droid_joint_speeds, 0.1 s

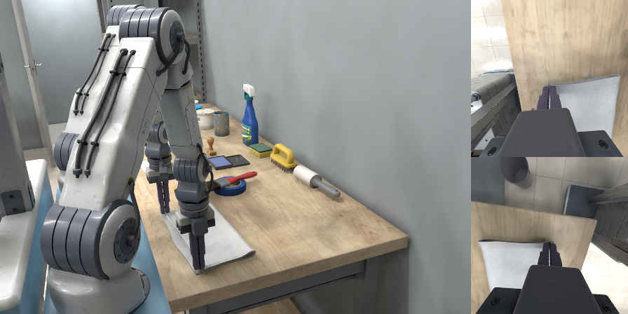R joints -51 36 130 0 14 138, 484 69 29, 0 0 -100, -100 -5 0, 2. L joints 46 33 143 -2 5 48, 464 376 26, 0 0 -100, 100 3 0, 3. Torso joints 780. Camera 305 -705 589, 32 88 -35, 94 -35 -3

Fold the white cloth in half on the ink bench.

[0.02, 0.00, 0.02, 0.00, -0.03, -0.02, 0.65, 0.05, -0.02, 0.07, 0.57, -0.12, -0.61, 0.66, 0.000]
